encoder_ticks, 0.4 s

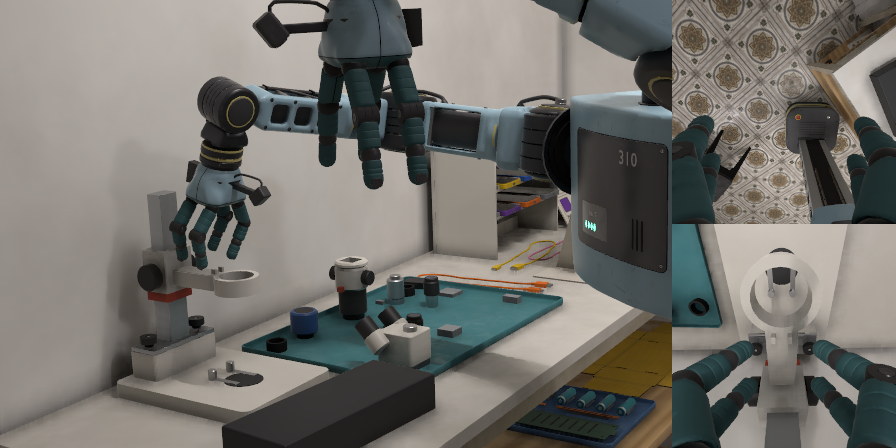R joints 96 67 -85 88 78 -95 -19, 531 -437 211, 17 -20 -97, 78 62 1, 48, tips 19 -33 131, 19 32 131, -19 32 131, -19 -32 131. L joints 132 34 -102 66 -63 115 -56, 495 238 430, 0 0 -100, 0 -100 0, 112, tips 19 66 131, 19 -66 131, -19 -66 131, -19 66 131. Torso joints 625. Base. Camera 773 1108 567, -27 -94 -20, -96 28 -5
3143,2808,1076,3050,2935,965,1833,48,19,-33,131,19,32,131,-19,32,131,-19,-32,131,3552,2438,885,2796,1337,3356,1408,112,19,66,131,19,-66,131,-19,-66,131,-19,66,131,625,0,0,2048

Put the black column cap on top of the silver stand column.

3150,2828,1081,3072,2940,951,1832,45,19,-31,131,19,29,131,-19,28,130,-19,-29,131,3553,2439,885,2797,1337,3356,1409,112,19,66,131,19,-66,131,-19,-66,131,-19,66,131,625,0,0,2048
